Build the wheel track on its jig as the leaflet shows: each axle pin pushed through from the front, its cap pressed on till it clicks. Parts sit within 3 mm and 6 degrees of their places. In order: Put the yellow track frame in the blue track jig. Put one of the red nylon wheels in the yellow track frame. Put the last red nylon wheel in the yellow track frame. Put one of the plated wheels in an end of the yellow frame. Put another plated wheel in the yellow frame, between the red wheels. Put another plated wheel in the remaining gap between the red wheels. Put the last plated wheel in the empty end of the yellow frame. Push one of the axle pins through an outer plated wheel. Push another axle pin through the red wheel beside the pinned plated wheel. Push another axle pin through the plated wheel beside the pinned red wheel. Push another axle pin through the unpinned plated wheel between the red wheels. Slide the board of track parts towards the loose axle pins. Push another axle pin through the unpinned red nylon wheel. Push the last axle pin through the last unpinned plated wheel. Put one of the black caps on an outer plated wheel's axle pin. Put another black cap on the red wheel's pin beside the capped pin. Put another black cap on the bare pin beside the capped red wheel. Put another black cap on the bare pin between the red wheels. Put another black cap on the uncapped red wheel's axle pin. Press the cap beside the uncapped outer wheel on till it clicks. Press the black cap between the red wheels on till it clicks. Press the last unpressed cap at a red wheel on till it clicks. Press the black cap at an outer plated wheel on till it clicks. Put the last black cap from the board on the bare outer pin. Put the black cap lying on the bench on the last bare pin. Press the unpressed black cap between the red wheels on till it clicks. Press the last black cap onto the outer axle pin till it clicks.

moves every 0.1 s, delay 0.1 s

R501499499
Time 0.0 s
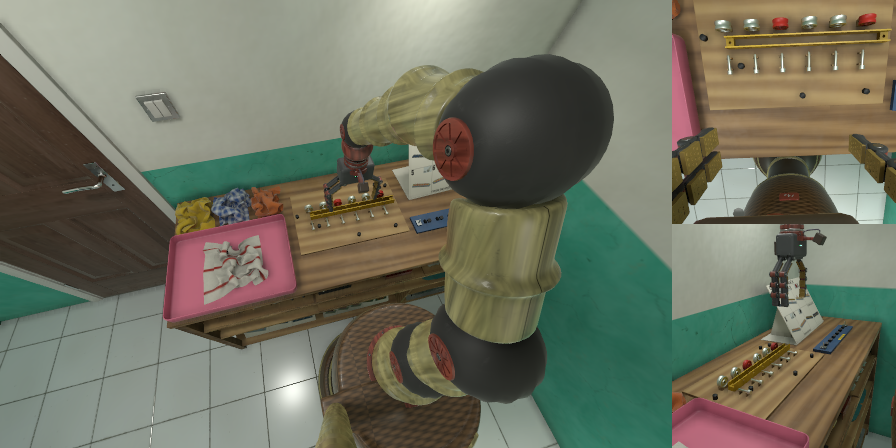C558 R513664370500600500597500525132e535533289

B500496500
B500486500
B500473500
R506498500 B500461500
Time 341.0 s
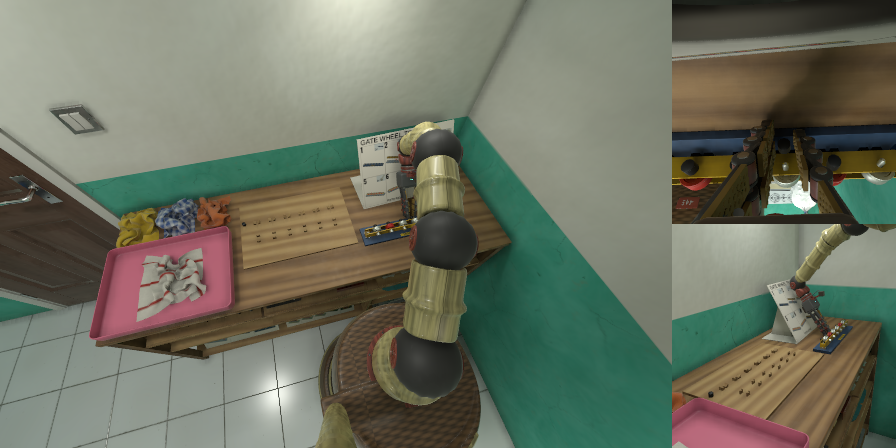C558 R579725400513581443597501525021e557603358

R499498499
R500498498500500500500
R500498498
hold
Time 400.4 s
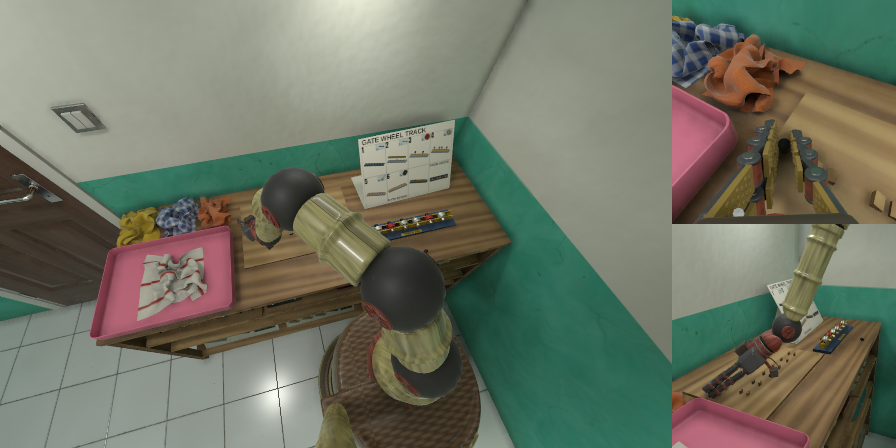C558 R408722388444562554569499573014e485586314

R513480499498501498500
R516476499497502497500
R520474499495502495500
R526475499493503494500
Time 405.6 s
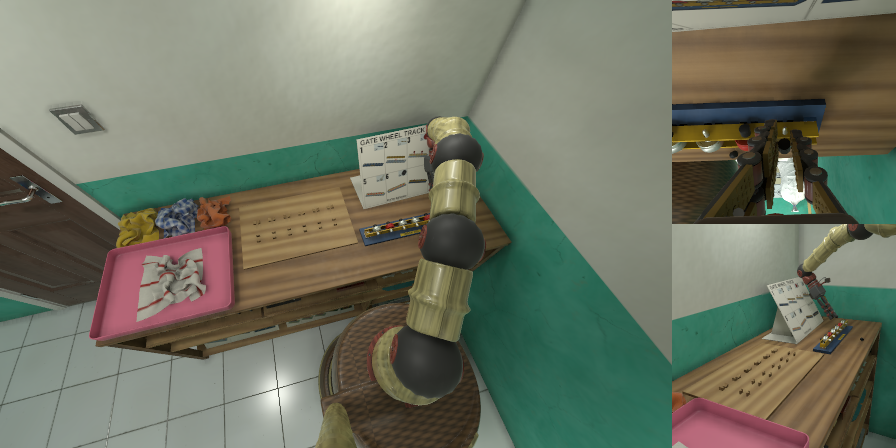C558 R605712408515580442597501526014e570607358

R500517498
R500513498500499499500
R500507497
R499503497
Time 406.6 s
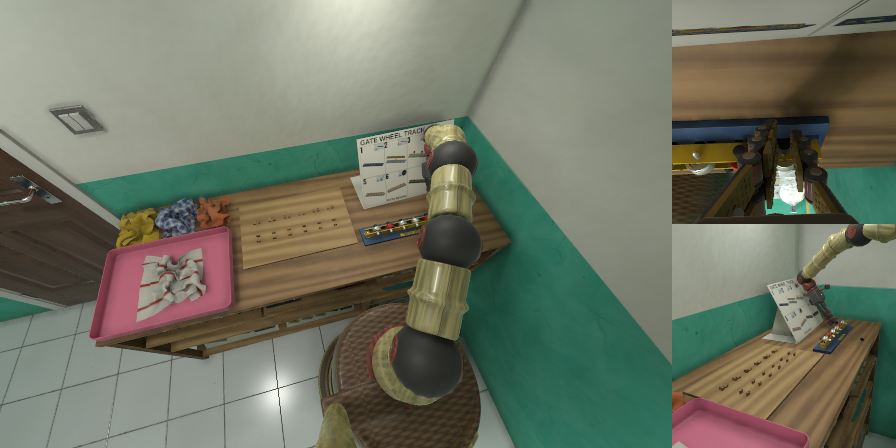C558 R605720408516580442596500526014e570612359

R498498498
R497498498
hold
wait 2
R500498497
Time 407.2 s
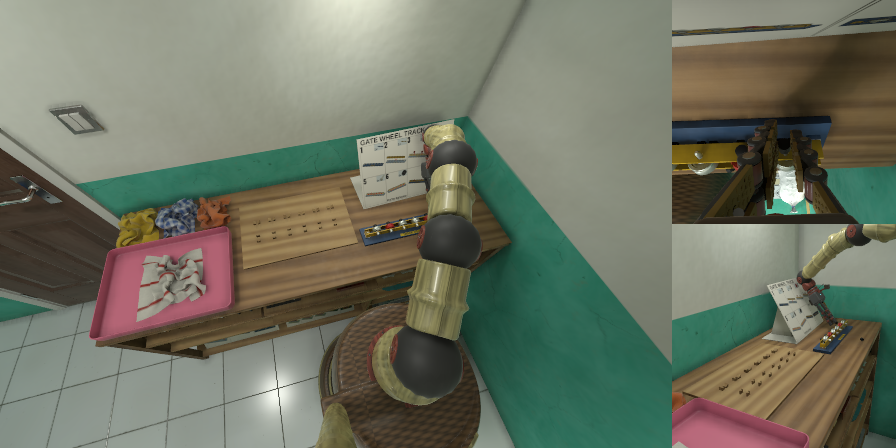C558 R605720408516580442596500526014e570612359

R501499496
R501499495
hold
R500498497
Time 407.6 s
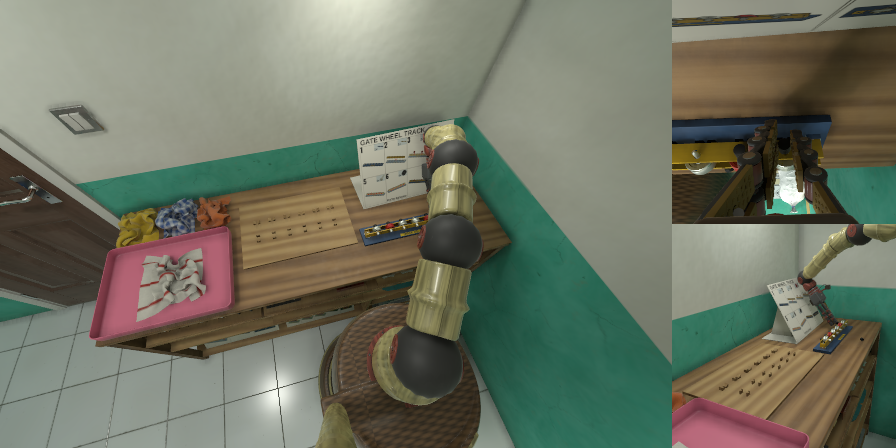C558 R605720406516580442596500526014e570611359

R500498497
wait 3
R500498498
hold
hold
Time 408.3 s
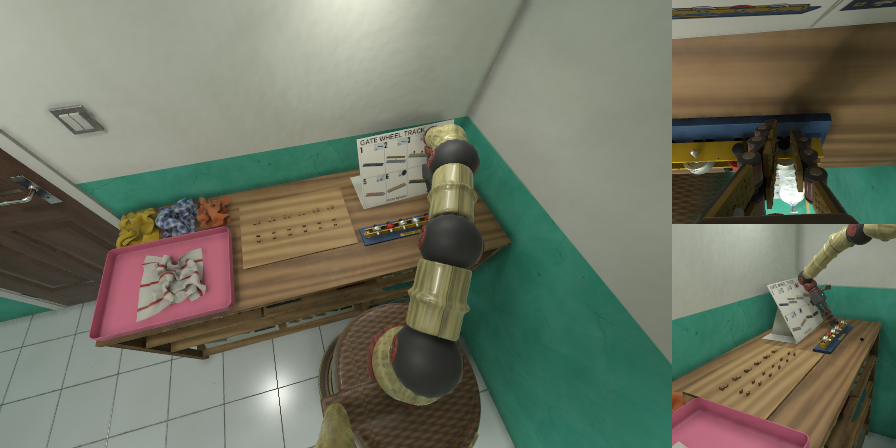C558 R606720406516580442596500526014e570611359

R499498498
hold
hold
R500498497
R500498496
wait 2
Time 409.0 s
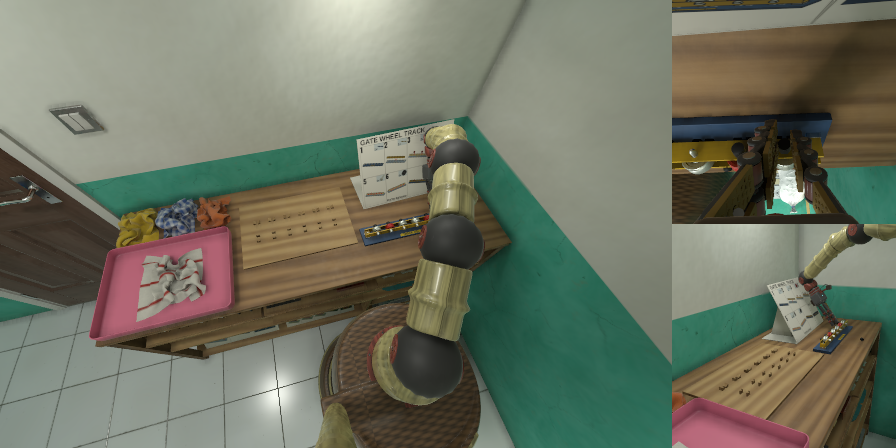C558 R606720405516580442596500526014e571610358

R499498498
hold
hold
R500498498
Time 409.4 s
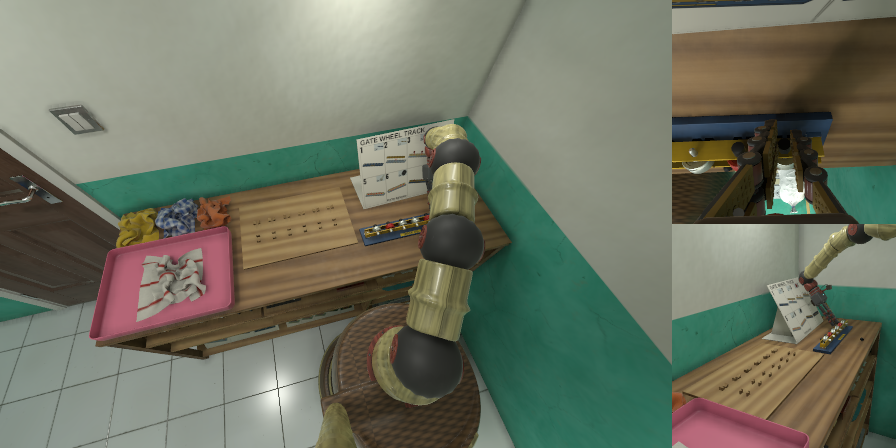C558 R606720405516580442596500526014e571610358

hold
R500498497
hold
R499498497
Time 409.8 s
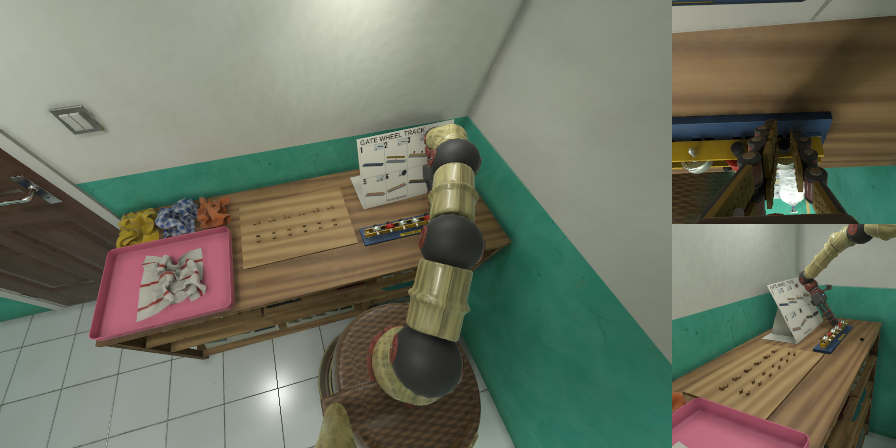C558 R606720405516580441596500526014e571610358

R500498496
hold
R500498497
R499498498
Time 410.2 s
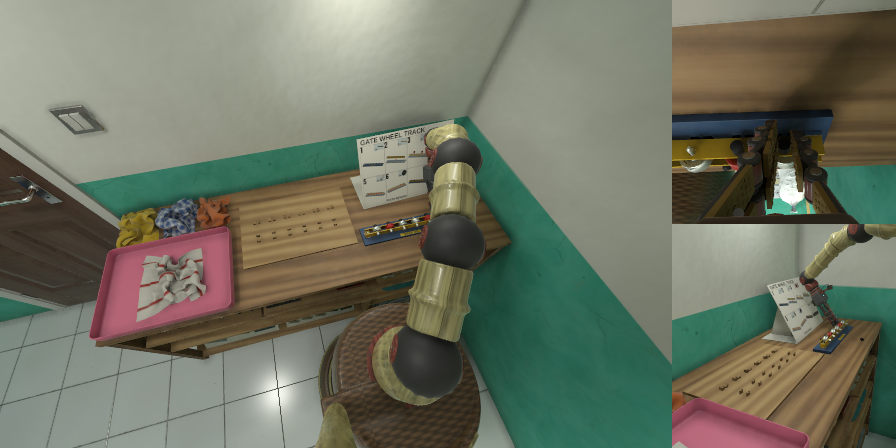C558 R606720404516580441596500526014e571609358

hold
hold
R499498499500500500514
R499498499500500500512
hold
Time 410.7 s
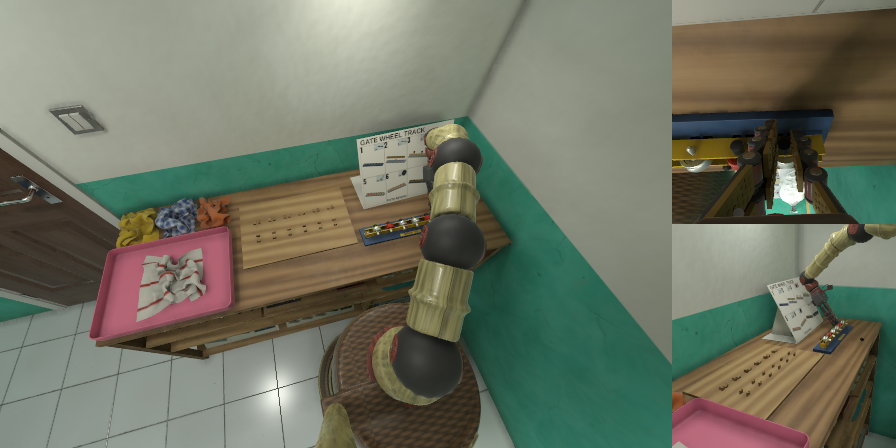C558 R606720404516579441596500526014e571609358

hold
hold
hold
hold
hold
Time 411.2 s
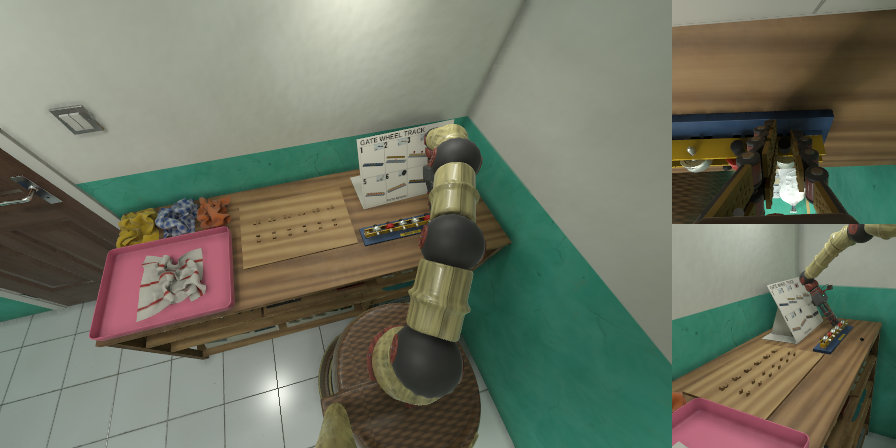C558 R606720404516579441596500526021e571609358

hold
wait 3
R499496500
R499493502
R498489503
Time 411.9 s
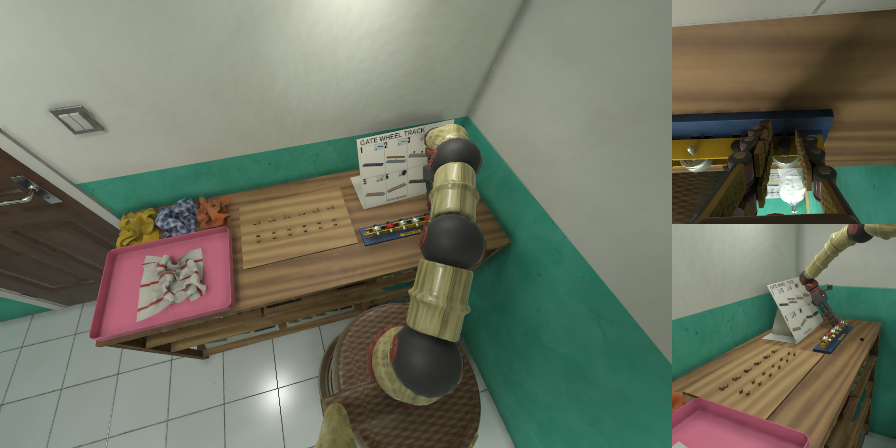C558 R606720404516579441596500526026e571609358

R497485501502501501500
R496481497504502501500
R496477491506503501500
R495477484509505502500
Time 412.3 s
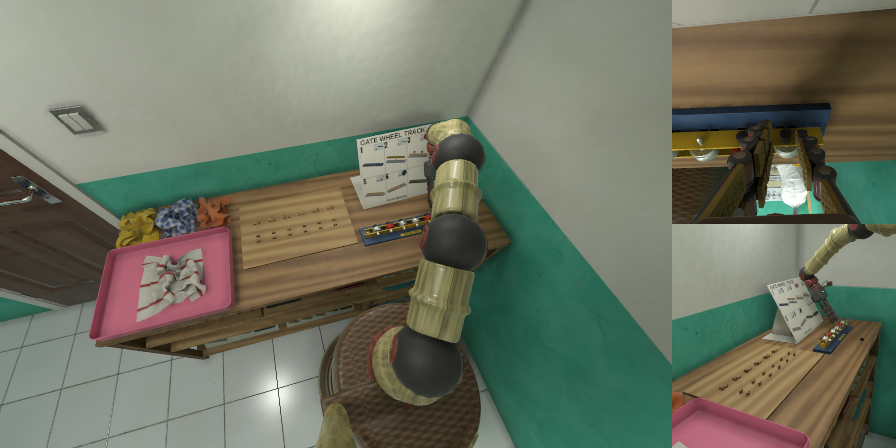C558 R605714404514582444597500524026e570600354

R493479478511507503500
R492483476511510502500
R492489476510512501500
R492495477508513500500
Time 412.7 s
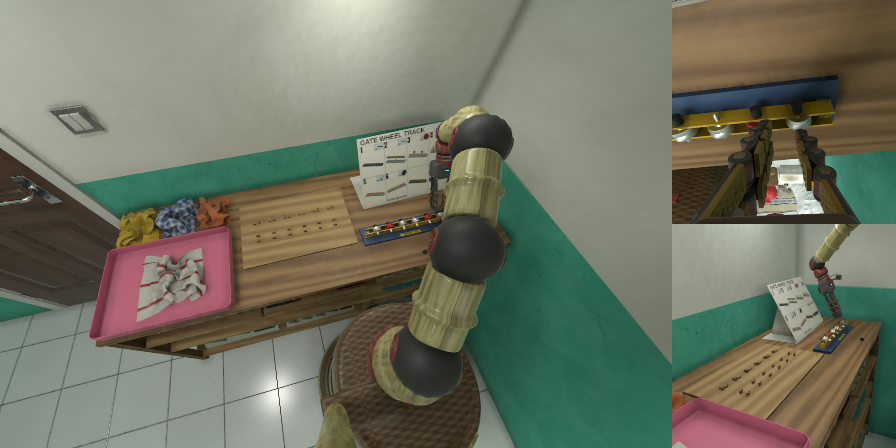C558 R602707396506590457599500513026e571580343

R491499477506513500500
R491501477505514500500
R492501476506515499500
R492500476506514499500
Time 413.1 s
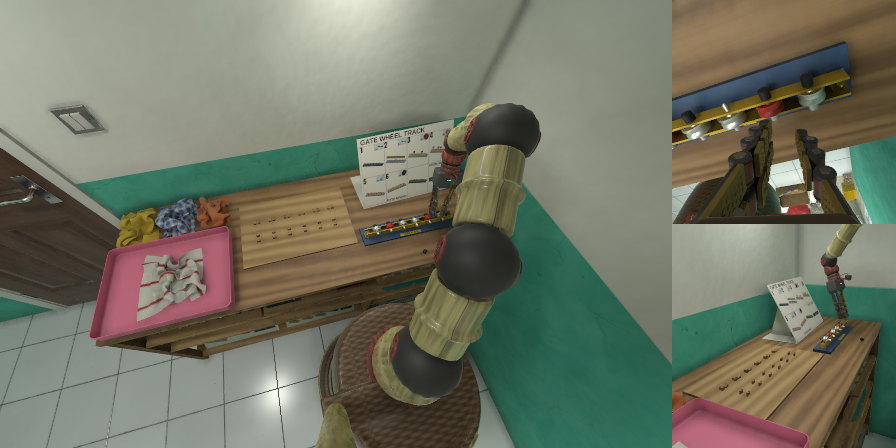C558 R599707387499594466600499492026e572571334

R492500476506514500500
R493501476506514500500
R493501477506514499500
R492503477506514499500
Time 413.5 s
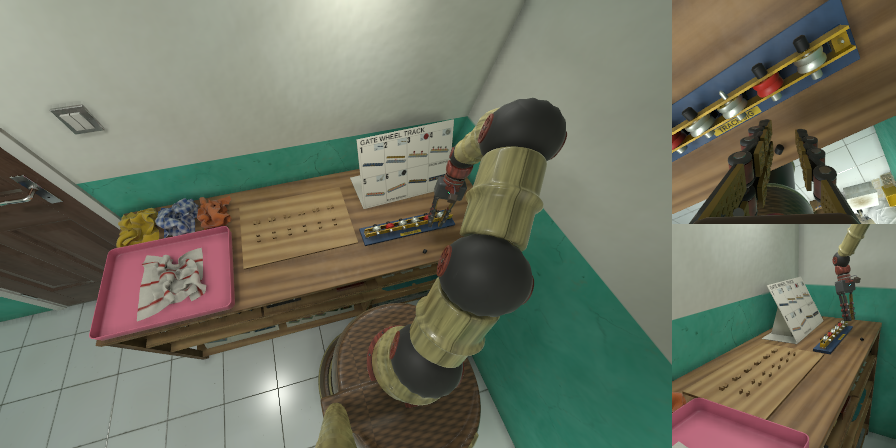C558 R595708377493597476596499471026e572564326

R492507476506514499500
R492512476504513499500
R492515477503511499500
R493517479503510499500
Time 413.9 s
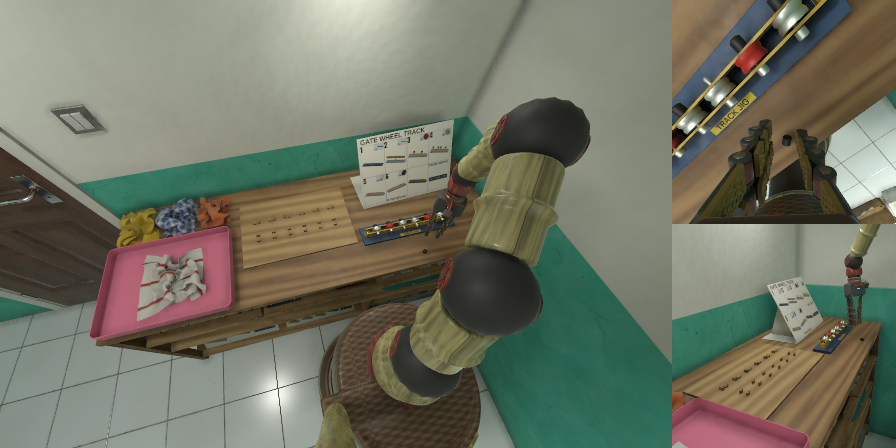C558 R592713368491598485588500452026e572561320

R495517482503508499500
R496516486501506499500
R497514492500503499500
R498512496
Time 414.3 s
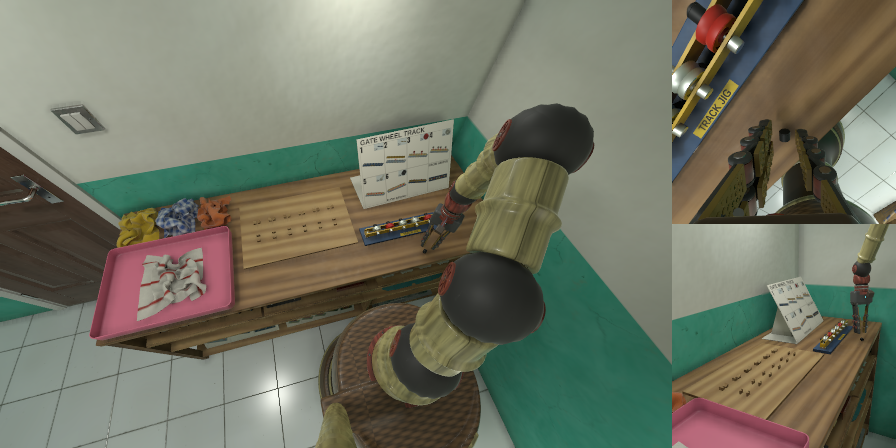C558 R590721361491599488582500443026e573563320

R499510498
R500507499501500500500
R500504499
hold
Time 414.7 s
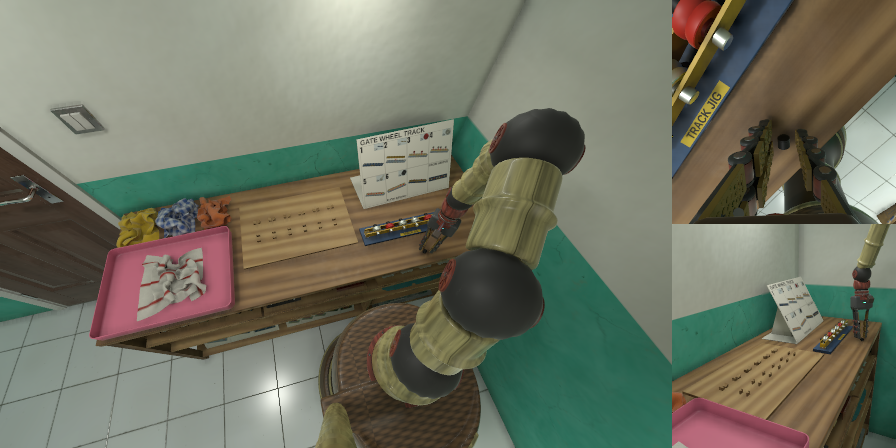C558 R590726361491599489582501443026e574566321

hold
hold
R499499499
R499500499
R499500499
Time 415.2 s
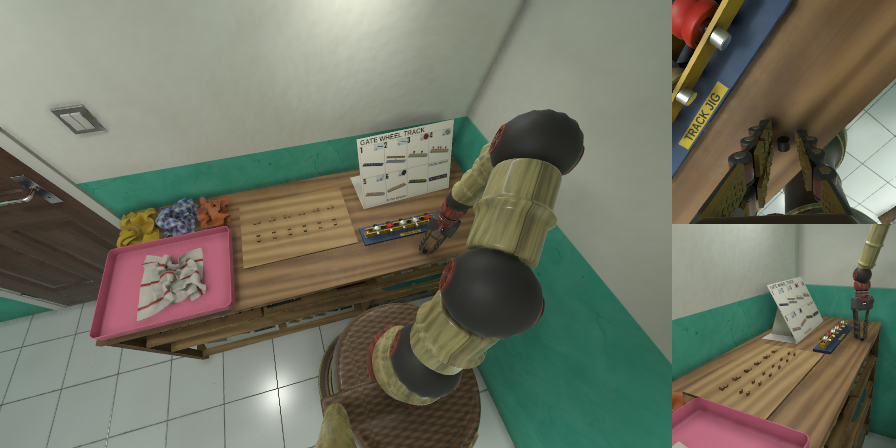C558 R590726361492599489582501443026e574566322

R499500499
R500500499
hold
hold
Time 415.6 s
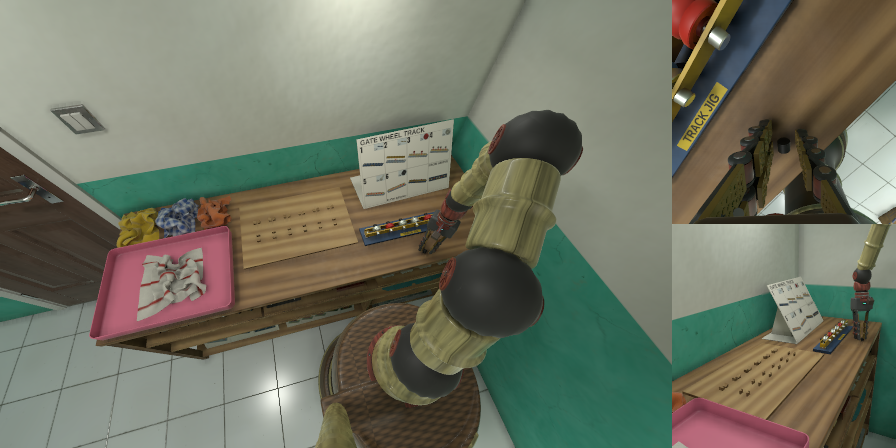C558 R590727361492599489582501443026e574567322

R499498499
hold
R499498499500500500485
hold
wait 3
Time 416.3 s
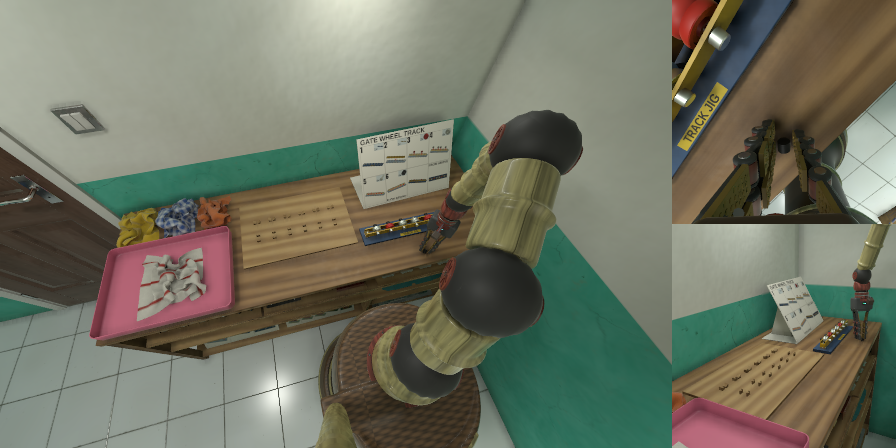C558 R590727361491599489582501443015e574567322

hold
hold
R499499499500500500495
hold
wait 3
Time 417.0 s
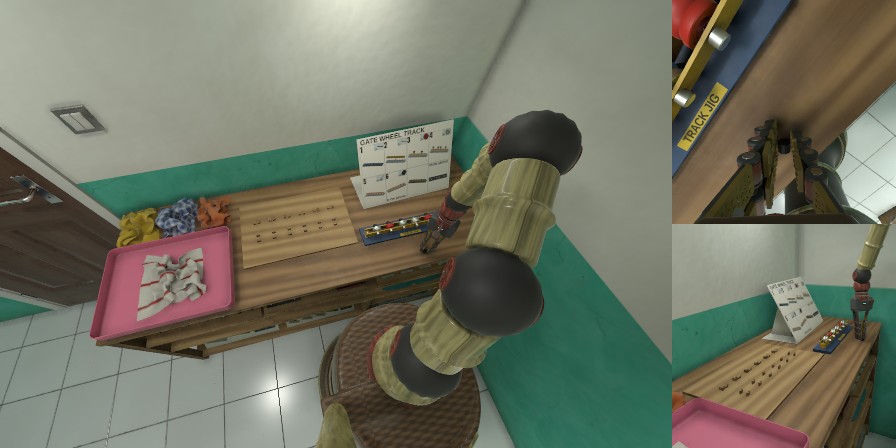C558 R590727361491599489582501443014e574567322

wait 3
R500499499
hold
hold
R499496499
R499492499
R499486500
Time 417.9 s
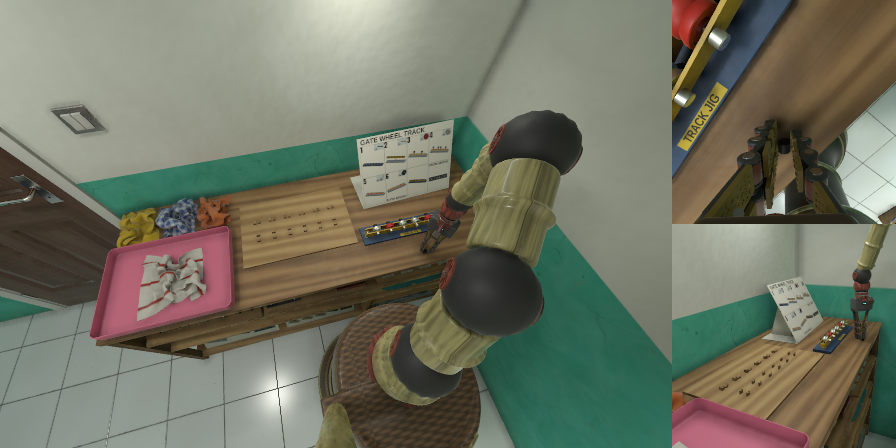C558 R590726361491599489582501443014e573566321

R498482501500499500500
R497481506500495500500
R496483511500490500500
R495483516500487500500
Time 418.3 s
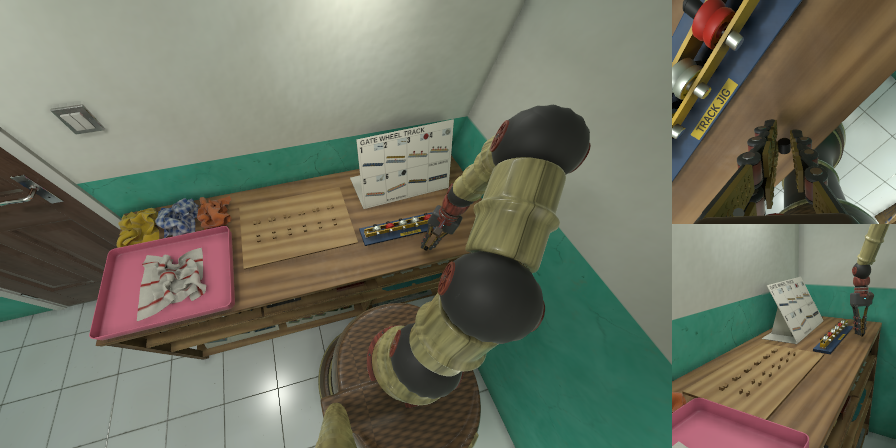C558 R589719363492599489585501447014e571562320

R494482518500485500500
R493482519500484500500
R493483520500483500500
R492487522500483500500
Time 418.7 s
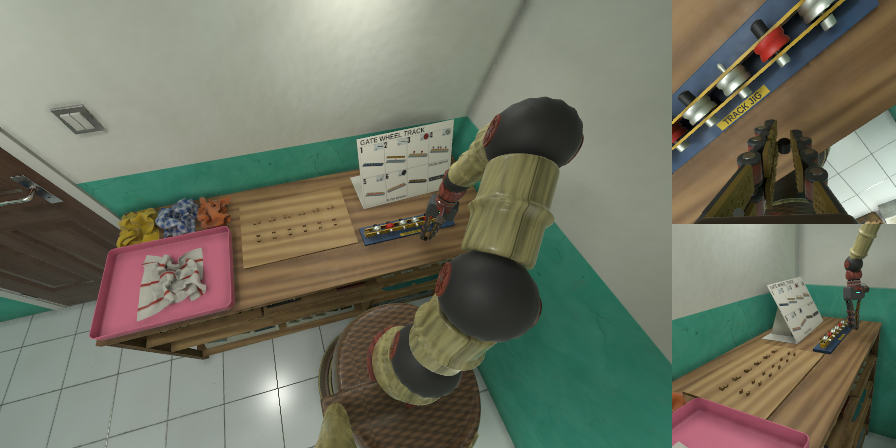C558 R587712371495599487595500468014e567560321

R492491525500484500500
R492495528500484500500
R491498528501484500500
R491498528501484500500
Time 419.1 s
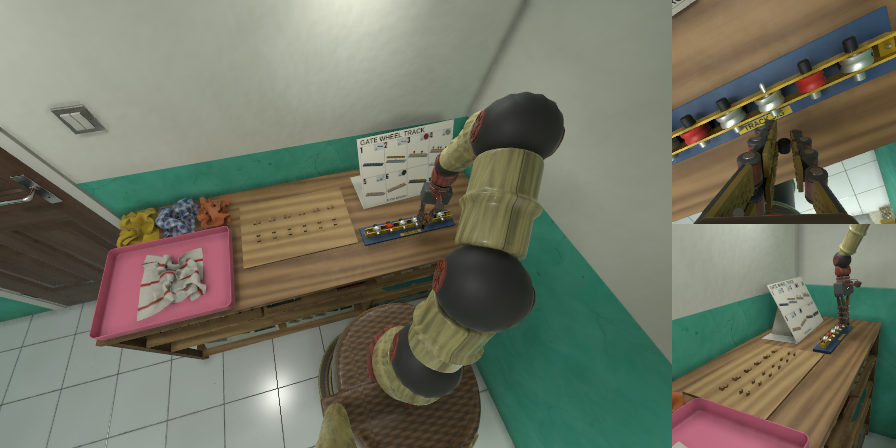C558 R584710383499599485600500492014e564563327

R491498528501484500500
R491498527500484500500
R492501525500486500500
R493509519501491500500
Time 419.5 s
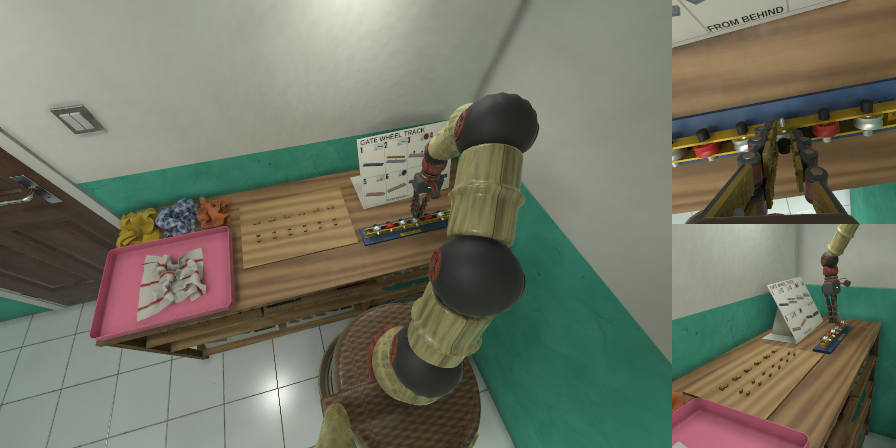C558 R580710395502599485599500516014e561568333

R495516513501495500500
R497519506
R499518501
R500515498501500500500
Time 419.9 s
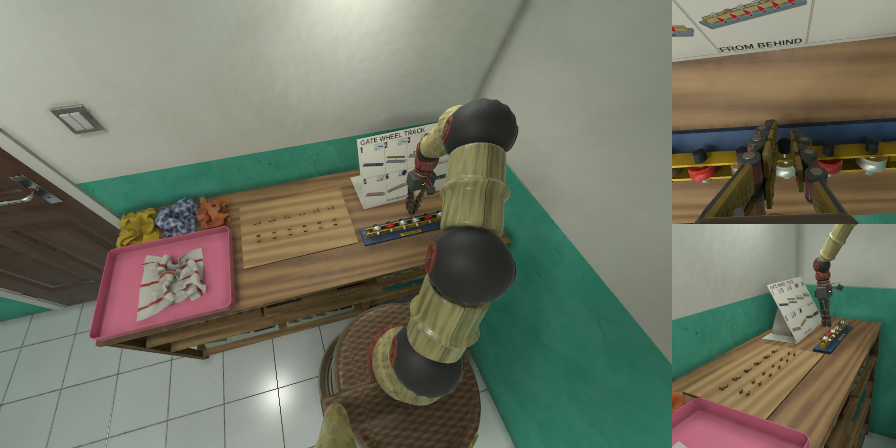C558 R579717400503599485597501523014e561574338

R500510498
R500507497
R500503496
hold
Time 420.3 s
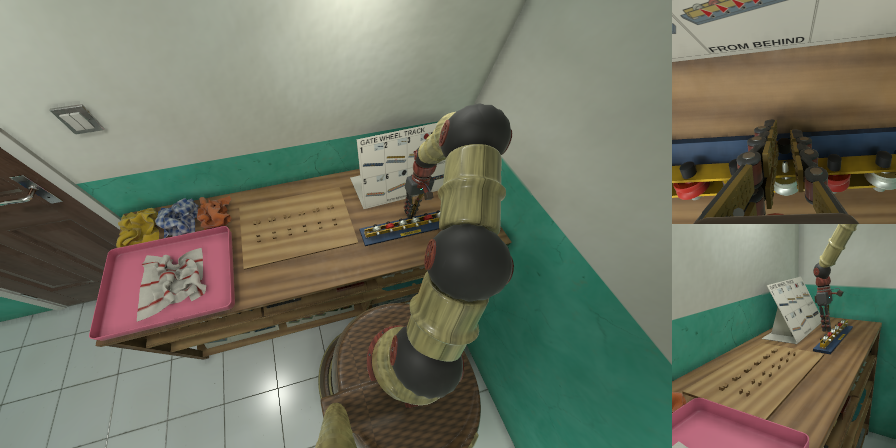C558 R579722399503599486597501523014e561576339

hold
hold
hold
R499499498500499500500
R499500497500498500500
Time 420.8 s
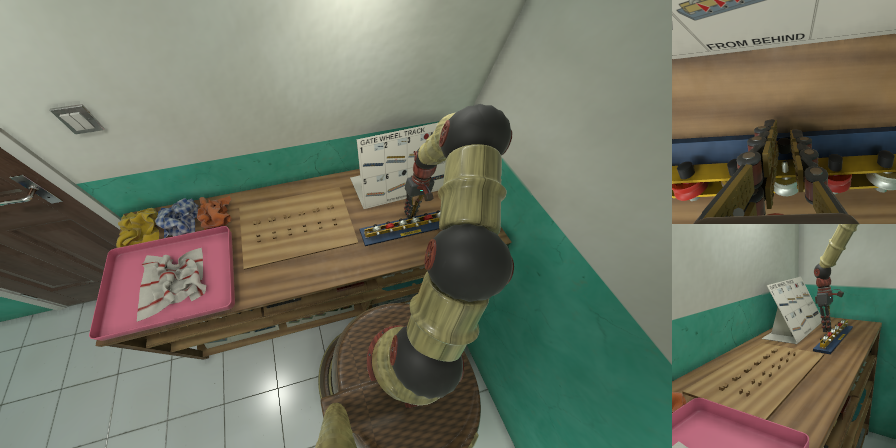C558 R579722399503599486597501524014e561576339

R499500497500498500500
R500499497
R500499498
hold
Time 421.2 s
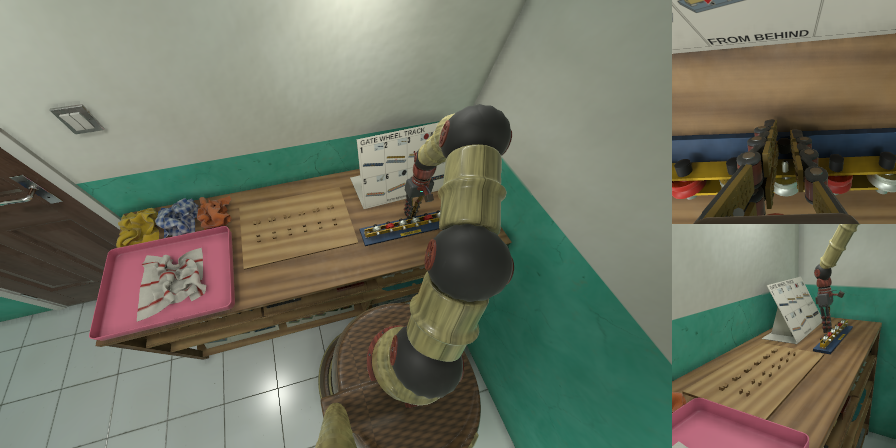C558 R579723398503599486597501525014e561576339

R499500499
hold
R499498499
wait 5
R500498499500500500515
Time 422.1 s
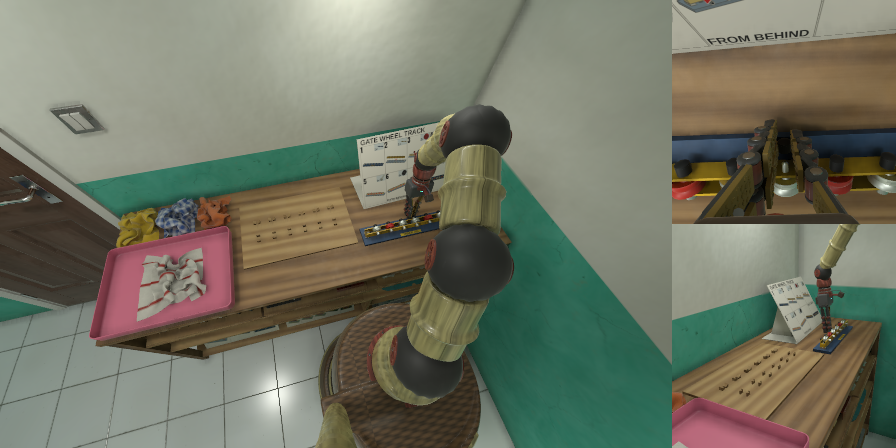C558 R579723398503599486597501525014e561576339

R500498499501500500507
hold
hold
hold
hold
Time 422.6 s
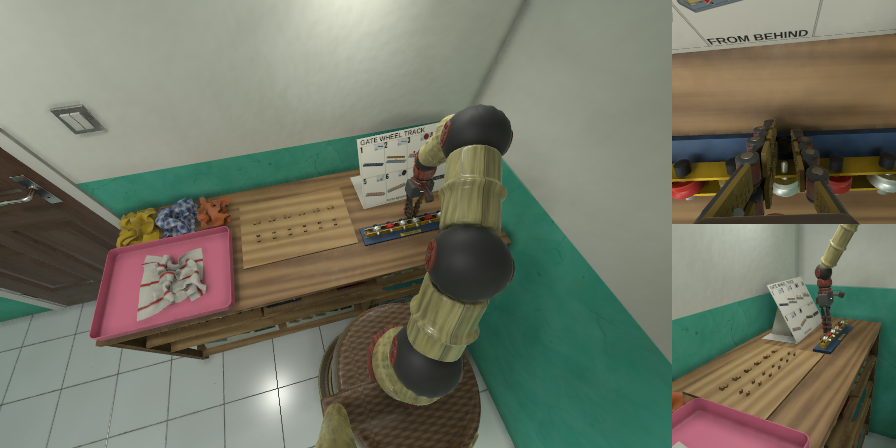C558 R579723398503599487597501525021e561576339

hold
hold
R499499499496500499500
R499499500491500497500
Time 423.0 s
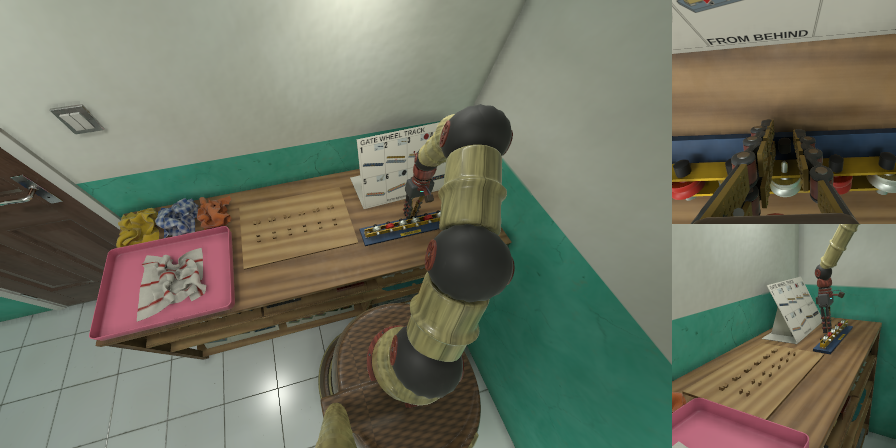C558 R579723398503599484597501525021e561577340

R499500502488500496500
R499500503486500496500
R499500502485500496500
R498500502484500496500
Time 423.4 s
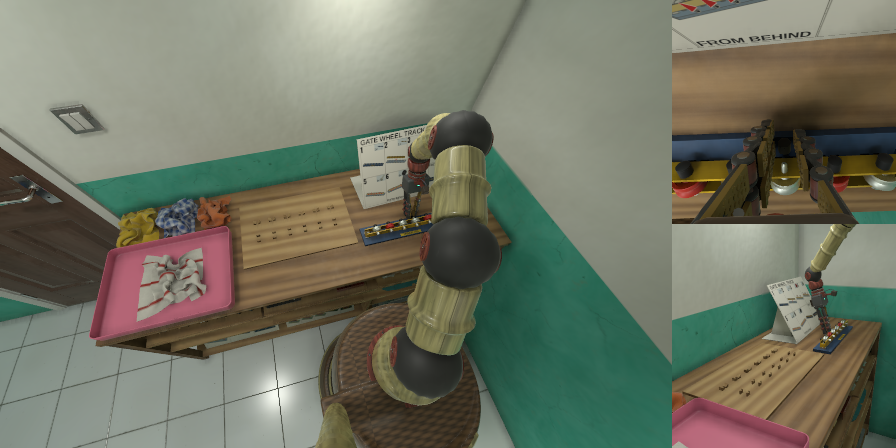C558 R579724400509593465597501525021e559586348

R499501501485500496500
R499501500486500496500
R499500500489500497500
R499500499492500497500
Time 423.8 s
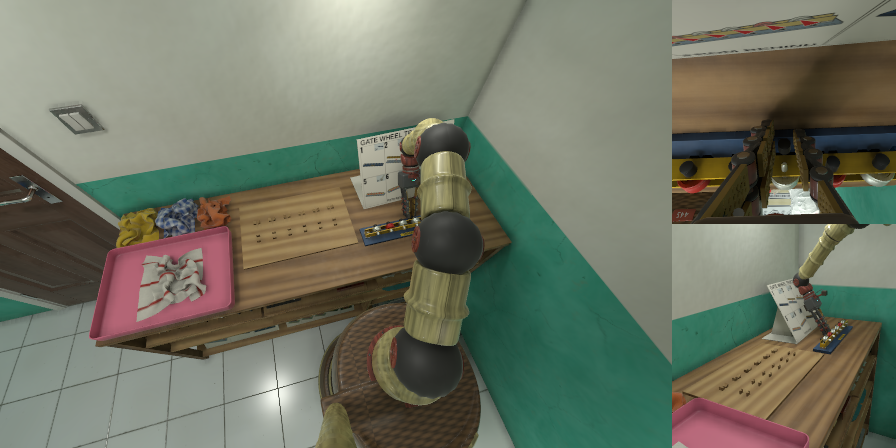C558 R579725400513583446597501525021e558600356

R499499499495500498500
hold
hold
hold
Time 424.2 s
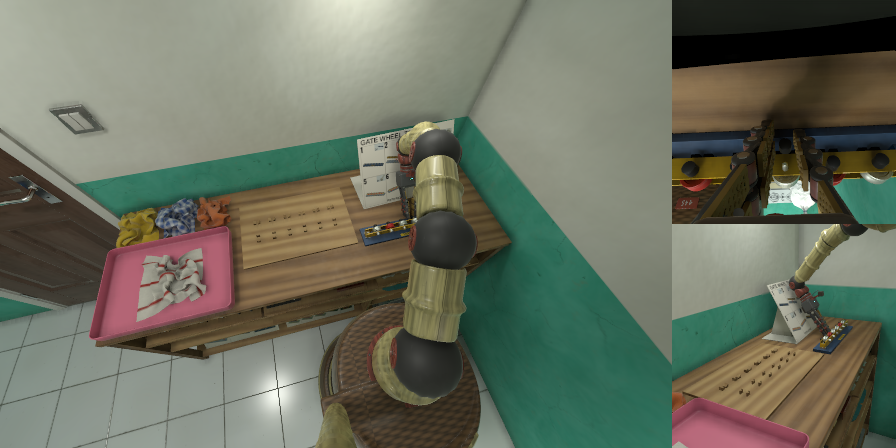C558 R579725400514581442597501525021e557603358

hold
R501498499
R501498498500500500490
hold
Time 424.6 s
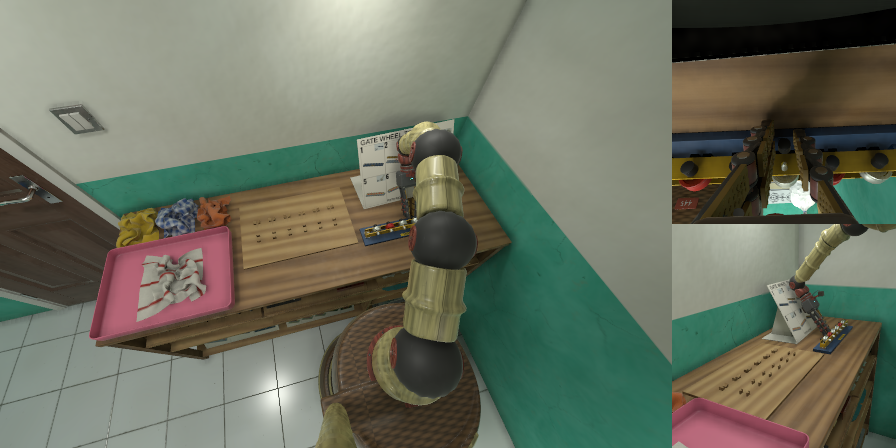C558 R579725400514581442597501525021e557603358

hold
hold
hold
hold
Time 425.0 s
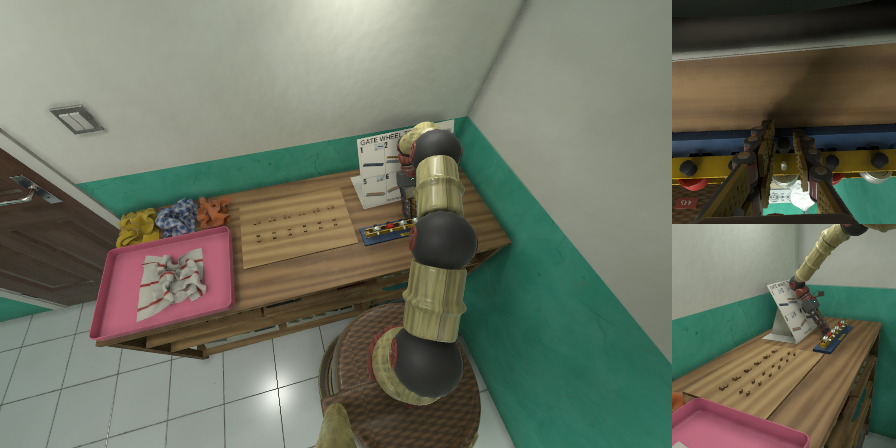C558 R579725400514580442597501525015e557603358

hold
R500499499
R500499499501500500496
hold
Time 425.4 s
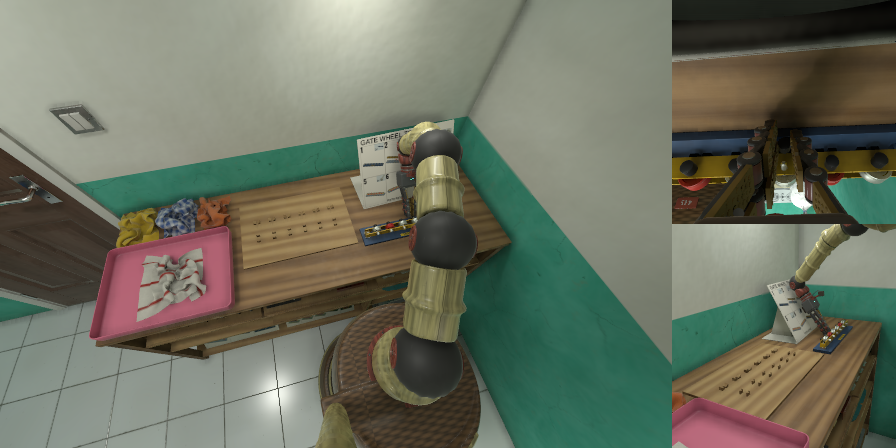C558 R579725400514581443597501525014e557603358

hold
R500498499
R500497499
R499495499
R499493498
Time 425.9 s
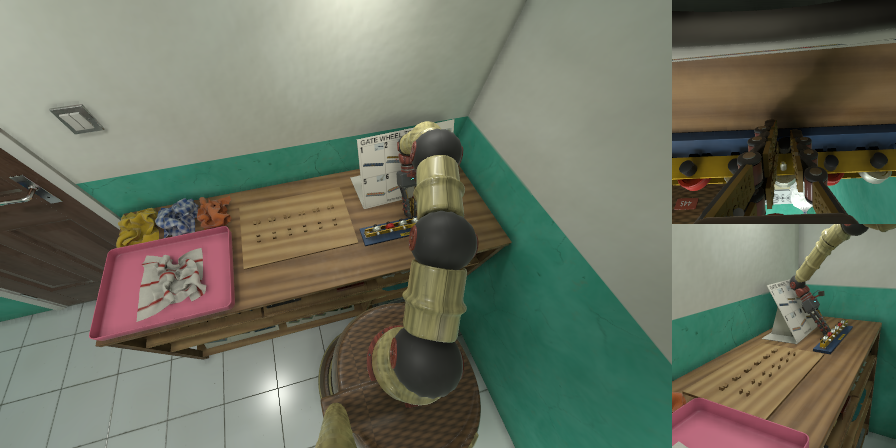C558 R579724400514581443597501525014e557602358

R499492498
R499492498
R499493499
R499493499
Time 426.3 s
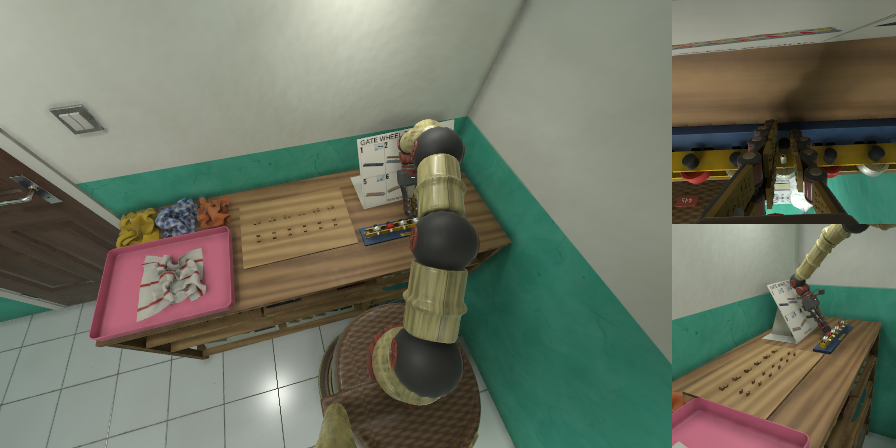C558 R579722400514581443597501525014e557601357

R499493499
R499494498
hold
hold
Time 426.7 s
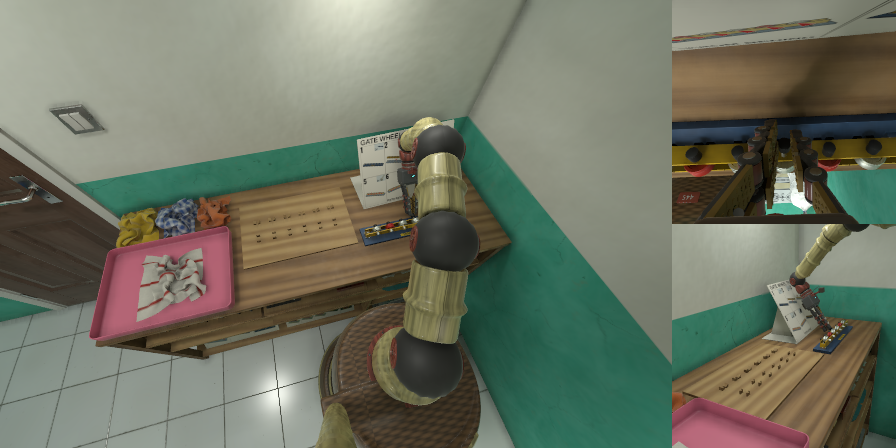C558 R579720400514581443597501525014e557599357

hold
R499498499
R499498498
R499498497
R499498496
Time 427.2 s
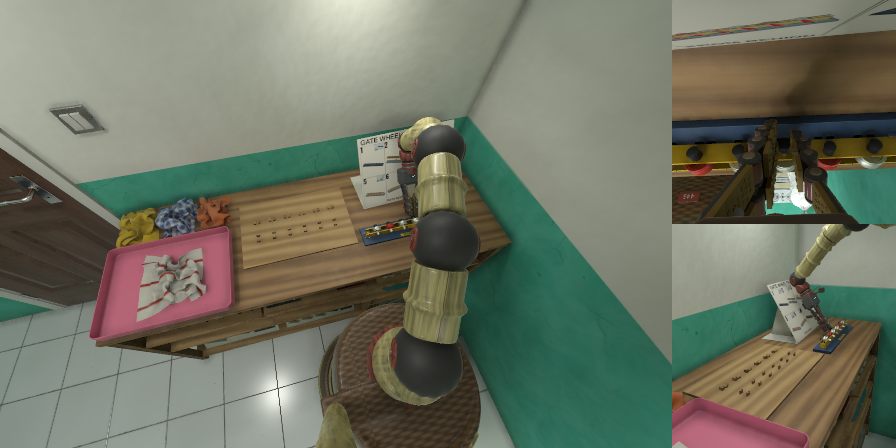C558 R579720400514581443597501525014e557599356

hold
hold
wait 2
R500498498
hold
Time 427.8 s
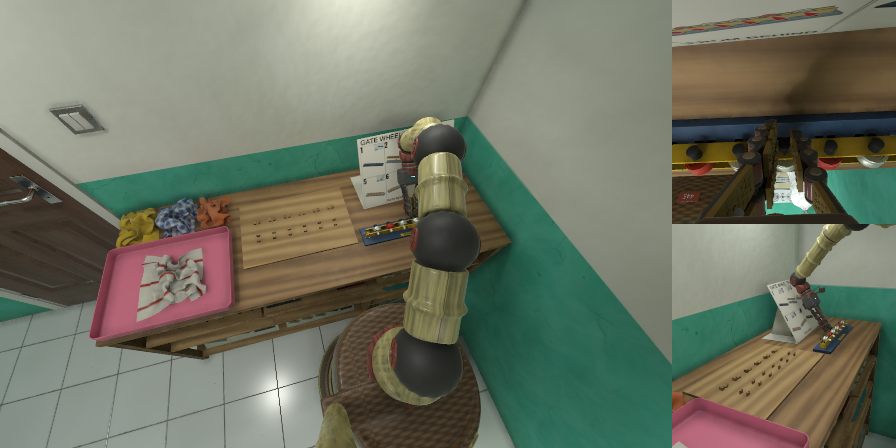C558 R579720399514581443597501525014e557599356

hold
hold
hold
R500498498
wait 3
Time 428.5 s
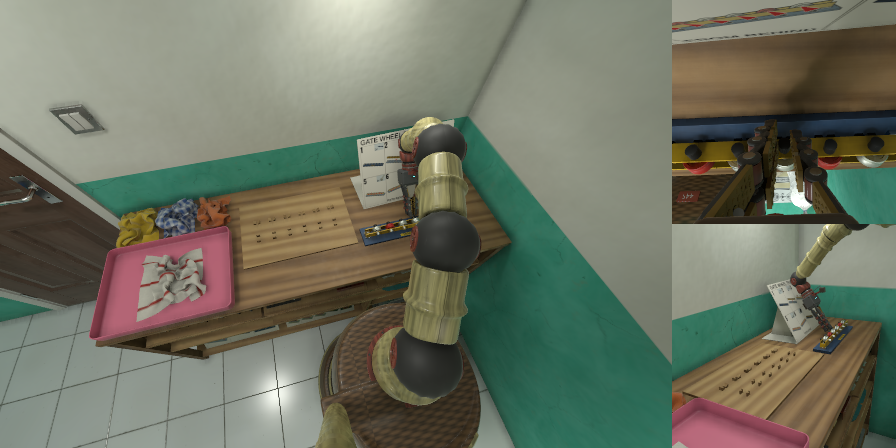C558 R579720399514581443597501525014e557598356

R500498498
R500498496
hold
hold
hold
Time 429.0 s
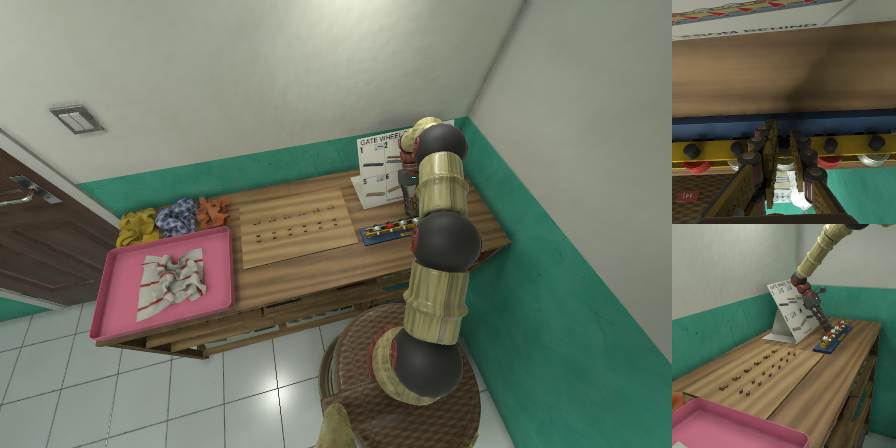C558 R579720398514581443597501525014e557598356

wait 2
R499498498
R499498497
R500498497
R500498497
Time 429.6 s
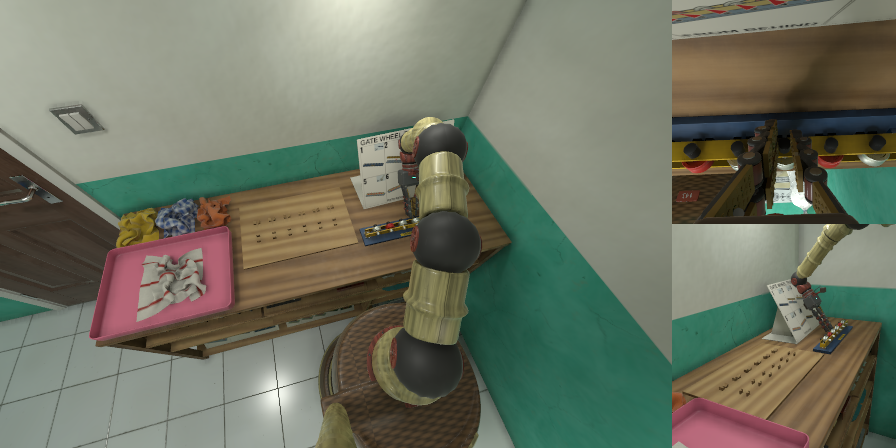C558 R579720398514581443597501525014e557598356

hold
hold
hold
R499498498
hold
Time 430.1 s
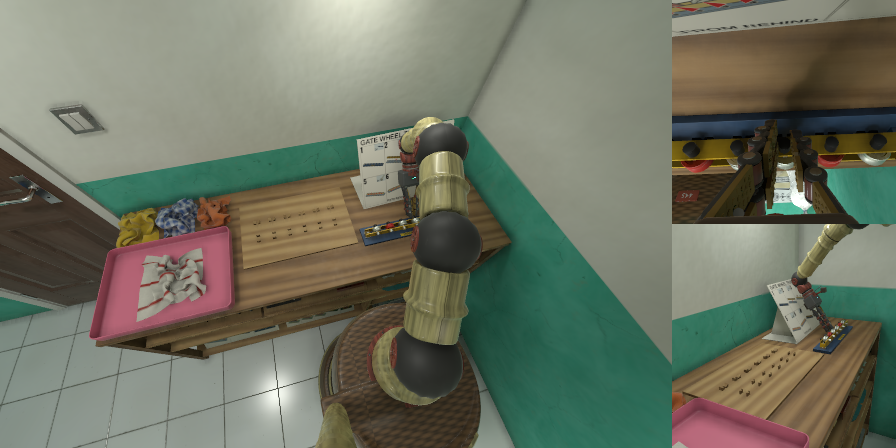C558 R579720398514581443597501525014e557597356

R500499498
hold
hold
hold
